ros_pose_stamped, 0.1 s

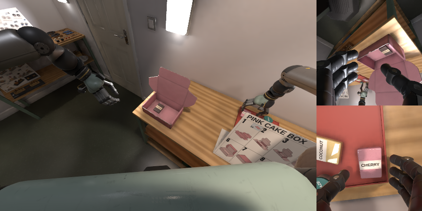R 480 -671 892, 0 0 -100, 70 72 0, 70, tips 0 -45 145, 23 43 147, 0 43 147, -23 43 147. L 495 194 1091, -7 -50 -86, 100 1 -9, 39, tips 0 30 145, 23 -28 147, 0 -28 146, -23 -28 146. Base. Head -4 54. Camera 128 -6 1504, 59 -4 -81, -7 -100 0
right_pose: {position: {x: 0.4799, y: -0.6709, z: 0.8921}, orientation: {x: -0.376, y: -0.927, z: -0.001, w: 0.000}}
right_gripper: {position: 0.0704}
right_thumb: {thumb_x: 0.0000, thumb_y: -0.0447, thumb_z: 0.1447}
right_index: {index_x: 0.0230, index_y: 0.0435, index_z: 0.1466}
right_middle: {middle_x: 0.0000, middle_y: 0.0434, middle_z: 0.1466}
right_ring: {ring_x: -0.0230, ring_y: 0.0433, ring_z: 0.1466}
left_pose: {position: {x: 0.4953, y: 0.1944, z: 1.0909}, orientation: {x: 0.672, y: 0.693, z: -0.211, w: 0.153}}
left_gripper: {position: 0.0395}
left_thumb: {thumb_x: 0.0000, thumb_y: 0.0296, thumb_z: 0.1447}
left_index: {index_x: 0.0230, index_y: -0.0277, index_z: 0.1467}
left_middle: {middle_x: 0.0000, middle_y: -0.0276, middle_z: 0.1462}
left_ring: {ring_x: -0.0230, ring_y: -0.0278, ring_z: 0.1465}
base: {forward: 0.0000, left: 0.0000, turn_left: 0.000}
head: {pan: -0.068, tilt: 0.941}

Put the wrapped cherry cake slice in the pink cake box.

right_pose: {position: {x: 0.4838, y: -0.6730, z: 0.8798}, orientation: {x: -0.375, y: -0.927, z: -0.001, w: 0.000}}
right_gripper: {position: 0.0711}
right_index: {index_x: 0.0230, index_y: 0.0438, index_z: 0.1466}
right_middle: {middle_x: 0.0000, middle_y: 0.0437, middle_z: 0.1466}
right_ring: {ring_x: -0.0230, ring_y: 0.0437, ring_z: 0.1466}
left_pose: {position: {x: 0.4953, y: 0.1944, z: 1.0909}, orientation: {x: 0.672, y: 0.693, z: -0.211, w: 0.154}}
left_gripper: {position: 0.0397}
left_thumb: {thumb_x: 0.0000, thumb_y: 0.0297, thumb_z: 0.1446}
left_index: {index_x: 0.0230, index_y: -0.0278, index_z: 0.1466}
left_middle: {middle_x: 0.0000, middle_y: -0.0277, middle_z: 0.1462}
left_ring: {ring_x: -0.0230, ring_y: -0.0279, ring_z: 0.1464}
